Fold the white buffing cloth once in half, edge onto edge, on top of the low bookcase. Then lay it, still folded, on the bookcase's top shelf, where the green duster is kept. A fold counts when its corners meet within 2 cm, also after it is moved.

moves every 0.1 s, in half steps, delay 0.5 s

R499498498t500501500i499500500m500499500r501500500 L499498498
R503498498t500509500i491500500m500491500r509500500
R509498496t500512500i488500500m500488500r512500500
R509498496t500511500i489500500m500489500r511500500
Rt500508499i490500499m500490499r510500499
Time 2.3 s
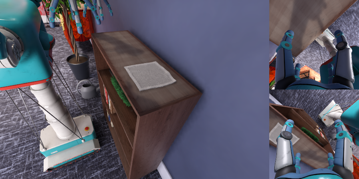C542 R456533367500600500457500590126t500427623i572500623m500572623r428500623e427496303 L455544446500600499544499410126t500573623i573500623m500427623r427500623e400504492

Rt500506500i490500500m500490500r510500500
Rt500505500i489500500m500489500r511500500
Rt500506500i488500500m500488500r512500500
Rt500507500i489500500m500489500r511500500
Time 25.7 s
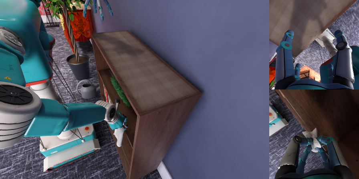C542 R499650344532589531561506421009t500489619i510500619m500512619r490500618e448553287 L455544446500600499544499410126t500573623i573500623m500427623r427500623e400504492

R572520553505506482500
R566522547502508484500i468500470
R558520543500508486500t500523482m500466471
R550518538498508487500
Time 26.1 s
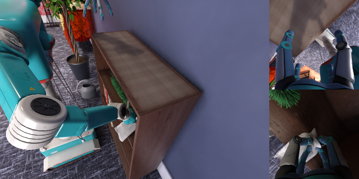C542 R518654358547580539561503421009t500489619i510500619m500512619r490500618e454568294 L455544446500600499544499410126t500573623i573500623m500427623r427500623e400504492

R541514532497510488500e508542550
R531510525496508491500m500466470
R519504514498504494500
hold
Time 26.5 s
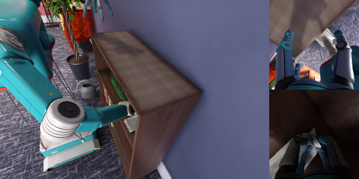C542 R533660369557573538557498418009t500489619i510500620m500512619r490500618e457582306 L455544446500600499544499410126t500573623i573500623m500427623r427500623e400504492

hold
hold
hold
hold
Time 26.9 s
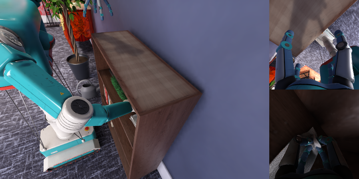C542 R540663374564570533552492415009t500489619i510500620m500512620r490500618e459589315 L455544446500600499544499410126t500573623i573500623m500427623r427500623e400504492

Rt500520485i471500474m500470474r528500478
Rt500505496i488500491m500487491r511500494
Rt500485503i513500502m500511502r487500504
Rt500478503i523500503m500521503r477500505
Rt500477503i525500503m500522503r475500505
Rt500487502i518500502r476500503
Rt500496501i507500501m500506501r479500502
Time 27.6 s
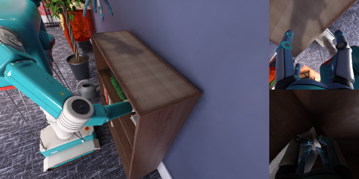C542 R540663374564569533552492415010t500489620i510500620m500512620r490500618e459589315 L455544446500600499544499410126t500573623i573500623m500427623r427500623e400504492

Rt500501500i501500500r480500501
R492500496m500499500r480500502
R487488492i498500500r480500502
R479478487i499500500r482500502
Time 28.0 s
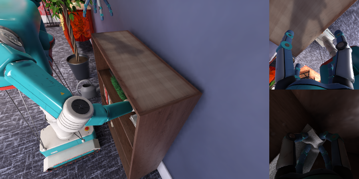C542 R541661375564569533552492415053t500466623i532500623m500532623r475500622e459589315 L455544446500600499544499410126t500573623i573500623m500427623r427500623e400504492

R469468483498498501500
R452466475499494503500r493500500
R434476463499492506500r504500500
R420484453498488508500r512500500
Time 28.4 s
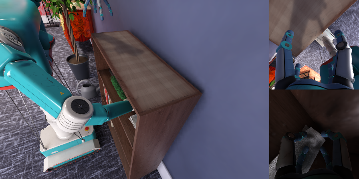C542 R540660374564569533552492415053t500467623i534500623m500533623r465500623e459588313 L455544446500600499544499410126t500573623i573500623m500427623r427500623e400504492

R410486450498486508500r513500499
R405486449497484509500
R401488451498484511500
R402490455496486512500r502500500e466438453
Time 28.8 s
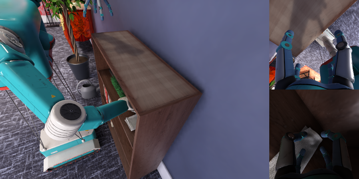C542 R529654368561571534555493417053t500467623i533500623m500533623r454500624e455582302 L455544446500600499544499410126t500573623i573500623m500427623r427500623e400504492

R401490458495486513500e470438463
R398490460495486513500
R398490460493486512500
R422490471494488509500
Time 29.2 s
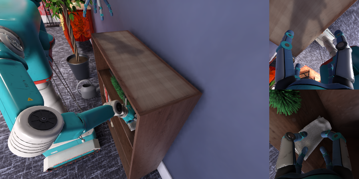C542 R509652357551576539565496424053t500467623i533500623m500533623r466500623e446570288 L455544446500600499544499410126t500573623i573500623m500427623r427500623e400504492

R464494486
hold
hold
hold
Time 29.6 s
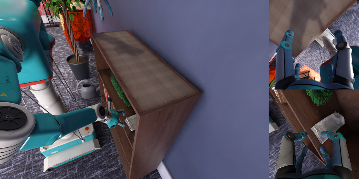C542 R486650348540582540572499431053t500467623i533500623m500533623r467500623e438557280 L455544446500600499544499410126t500573623i573500623m500427623r427500623e400504492

hold
hold
hold
hold
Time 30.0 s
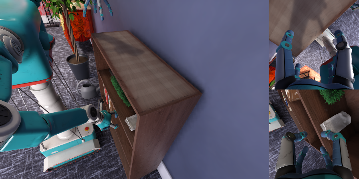C542 R482650347537584540574499433053t500467623i533500623m500533623r467500623e437554279 L455544446500600499544499410126t500573623i573500623m500427623r427500623e400504492

hold
hold
hold
hold
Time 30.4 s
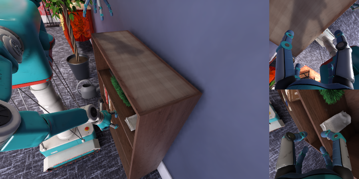C542 R482650347537584540574499433053t500467623i533500623m500533623r467500623e437554279 L455544446500600499544499410126t500573623i573500623m500427623r427500623e400504492

hold
hold
hold
hold
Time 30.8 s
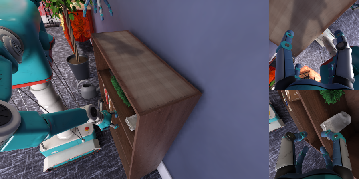C542 R482650347537584540574499433053t500467623i533500623m500533623r467500623e437554279 L455544446500600499544499410126t500573623i573500623m500427623r427500623e400504492

done
